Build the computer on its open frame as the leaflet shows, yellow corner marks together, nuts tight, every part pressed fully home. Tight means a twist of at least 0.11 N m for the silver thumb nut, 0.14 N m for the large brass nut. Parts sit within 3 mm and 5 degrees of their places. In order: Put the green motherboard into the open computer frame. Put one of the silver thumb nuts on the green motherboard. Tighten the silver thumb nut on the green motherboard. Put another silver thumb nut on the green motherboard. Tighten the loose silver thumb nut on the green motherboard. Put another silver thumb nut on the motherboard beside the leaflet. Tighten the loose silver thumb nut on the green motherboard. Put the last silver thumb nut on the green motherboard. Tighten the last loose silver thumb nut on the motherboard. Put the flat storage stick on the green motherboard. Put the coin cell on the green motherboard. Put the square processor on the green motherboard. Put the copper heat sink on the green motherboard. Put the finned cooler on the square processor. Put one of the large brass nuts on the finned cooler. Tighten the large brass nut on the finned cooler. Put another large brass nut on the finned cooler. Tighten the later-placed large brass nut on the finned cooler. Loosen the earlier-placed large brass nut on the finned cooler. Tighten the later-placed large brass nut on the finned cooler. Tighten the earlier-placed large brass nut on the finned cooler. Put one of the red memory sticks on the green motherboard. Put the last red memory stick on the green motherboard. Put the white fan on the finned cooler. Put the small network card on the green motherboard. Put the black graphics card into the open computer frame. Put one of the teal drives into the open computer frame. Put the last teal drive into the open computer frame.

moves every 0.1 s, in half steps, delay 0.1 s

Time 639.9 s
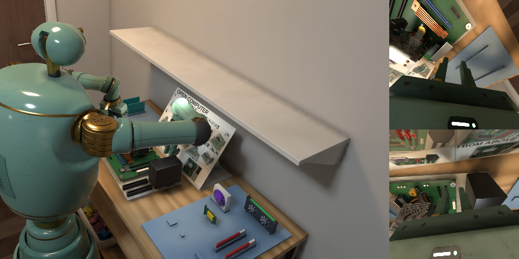C532 R497718546478596481571502429024e520647487 L434707574508598517409500542029e377670605

L528512467505530496503e526514483
L531514464505530496500
L529516465503530497494
L529516465502530495500
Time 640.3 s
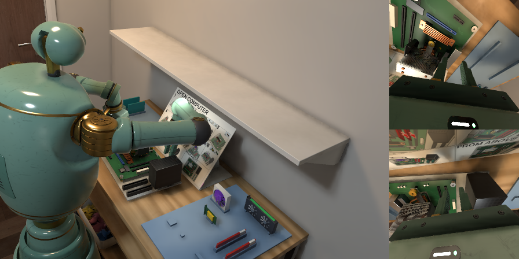C532 R497719546478596481571502429024e520647487 L440709568514597518422499563032e383673602

L531514464504530494494
L533514465504530494500
L534520467503528497500
L536544481501516497500e502560452
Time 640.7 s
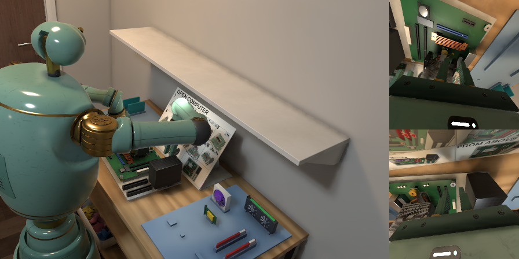C532 R497718546478596481571502429024e520647487 L448713561521596517439500579024e387681595

L534562499501506497500
L520544503
L505514502
hold
